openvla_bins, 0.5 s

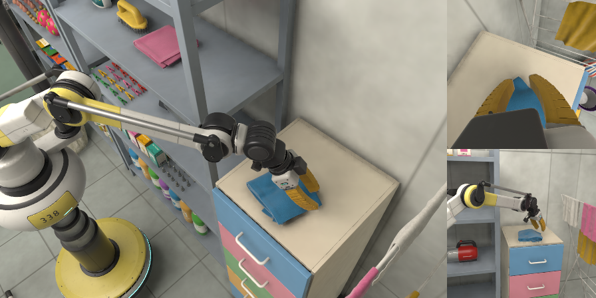R 242 131 968, 61 58 55, -21 78 -59, 36. Camera 1927, -8 -63 -78

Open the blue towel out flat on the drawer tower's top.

127 130 130 138 163 177 93
